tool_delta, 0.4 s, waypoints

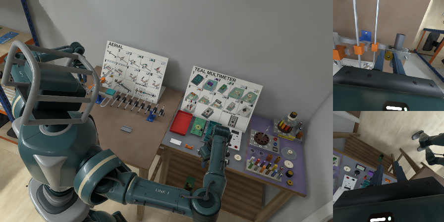R 280 874 561, 0 100 0, -91 0 -41, 32. L -407 923 1127, 0 100 0, -93 0 37, 22. Base. Camera 1056, 8 71 70, 99 -11 0

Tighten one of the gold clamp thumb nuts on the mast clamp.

R500500500 L500500500500500496510
